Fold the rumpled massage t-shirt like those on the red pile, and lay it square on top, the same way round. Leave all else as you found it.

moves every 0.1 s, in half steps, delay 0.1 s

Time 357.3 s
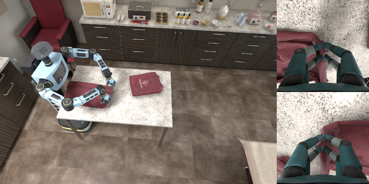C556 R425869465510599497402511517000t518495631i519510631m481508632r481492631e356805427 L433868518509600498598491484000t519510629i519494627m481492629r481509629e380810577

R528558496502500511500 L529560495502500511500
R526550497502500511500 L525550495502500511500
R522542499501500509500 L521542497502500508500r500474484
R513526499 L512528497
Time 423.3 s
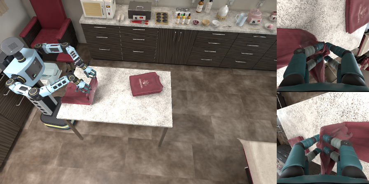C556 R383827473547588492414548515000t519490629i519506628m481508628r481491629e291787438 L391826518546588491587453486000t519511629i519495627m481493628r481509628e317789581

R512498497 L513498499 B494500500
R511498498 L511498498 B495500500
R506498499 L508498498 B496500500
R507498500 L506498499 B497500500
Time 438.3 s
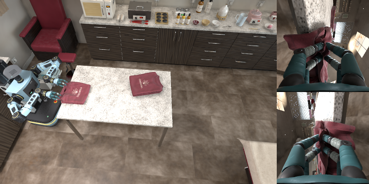C556 R291878488597519483481598504000t519489630i519505627m481507628r481490630e212871425 L299878533596521483521402497000t519512629i519495627m481494628r481509629e251872616

R483500503 L486498504
R483498503m500476486r500527483 L481498504t500484493i500518490m500520489r500477487
R485494502500498500500t500514494i500484492m500483492r500521489 L480494505t500487494i500514493m500516491r500481490
R487490498499498498500t500501499i500501500m500499500r500504498 L478492506501498497500t500488495i500512494m500514493r500483492
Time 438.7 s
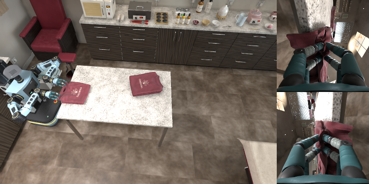C556 R289878488597519483481598504000t519489630i519505627m481507628r481490630e212871425 L296878533596521483521402497000t519511629i519495627m481493628r481509629e251871617

R488488495t500493501i500512503m500511503r500493501 L477488504t500493497i500507497m500508496r500489495
R490488494499498498500t500491501i500515503m500514503r500490501 L475488505501498497500t500502500i500494502m500496501r500502500
R490490494499498498500t500485502i500521503m500520503r500484501 L475490505499498498500t500512502i500482504m500484503r500514502
R488492495t500493501i500510502m500510502r500491501 L475492505499496498500t500510502i500484504m500486503r500512502e497488495
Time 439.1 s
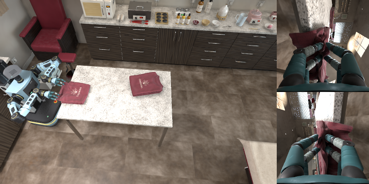C556 R287877487597518484482598503022t519480631i519518630m481519631r481481631e210871423 L292876534597520484520402497008t519514630i519490628m481490629r481511629e250870616

R485498497500498496500t500488500i500513500m500513500r500487500e486498492 L476496502498494497500t500519502i500477503m500477503r500522502e498484489
R483502498499498494500t500495500i500505500m500505500r500495500e489500493 L478502501500494496500t500505500i500492501m500492501r500508501e498480485
R481506499t500486500i500514500m500514500r500486500 L479506500500492496500t500514500i500485500m500484500r500516500e501480481
R482510501499500494500t500496500i500505500m500505500r500495500 L479510500499492494500t500503500i500495500m500495500r500505500e501480481
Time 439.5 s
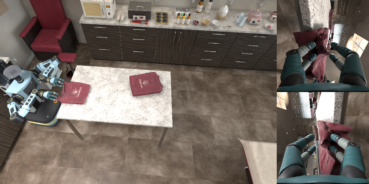C556 R285876487598516485484599502041t519471631i519528631m481528631r481472631e208871422 L289876534597518486518402499038t519527631i519473631m481473631r481527631e250868615

R483514503t500486500i500515500m500515500r500485500 L481514499499492494500t500515500i500485500m500485500r500515500e501482478
R486516504499500494500t500496500i500505500m500505500r500495500 L485516502500492493500t500504500i500495500m500495500r500505500e501484481
R490520503499500494500t500485500i500515500m500516500r500484500 L491522501t500515500i500485500m500485500r500515500e501488486
R495524503t500495500i500505500m500505500r500494500 L496526500500496496500t500504500i500495500m500495500r500505500e500490488
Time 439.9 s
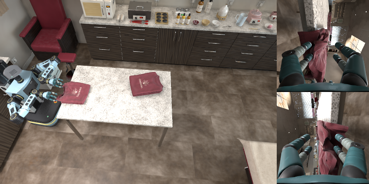C556 R283879487598513485487599502063t519460631i519539631m481539632r481461631e208872422 L286878534599514490514401499060t519538632i519463631m481463631r481537631e250865612

R501528502500500496500t500485500i500516500m500515500r500484500 L500530500500498496500t500515500i500484500m500484500r500516500e500490493
R504532502500500496500t500494499i500507499m500507499r500493499 L503532501t500505499i500493499m500493499r500507499e500494493
R505534501500500496500t500486499i500515499m500515499r500486499e503484505 L504534500500500496500t500516499i500483499m500483499r500517499e502496492
R505536501500500496500t500494499i500507499m500508499r500493499e498450513 L506534499t500506499i500493499m500493499r500507499e501496490
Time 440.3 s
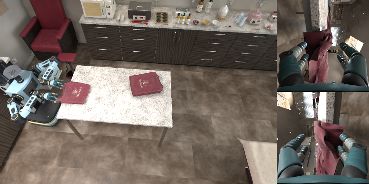C556 R283885487598510485490600502090t519446631i519553631m481553631r481447631e209874422 L287884534599511492511401500086t519551631i519449631m481449631r481551631e250863610

R504534502500500496500t500490501i500513500m500513500r500487500e495418524 L504534500500500496500t500513500i500485500m500485500r500515500e501496490
R503532498500500496500t500492500m500509500e493410532 L503532501t500509500e501496490
R501520495e493430527 L501522502t500508500
R501510495i500503500
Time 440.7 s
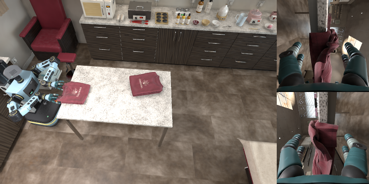C556 R284890487599506485494600501112t519435631i519565631m481565631r481435631e208861426 L288889534599509491509400500112t519565631i519435631m481435631r481565631e250863608

hold
hold
L500500500
hold
R504498500 L504500500
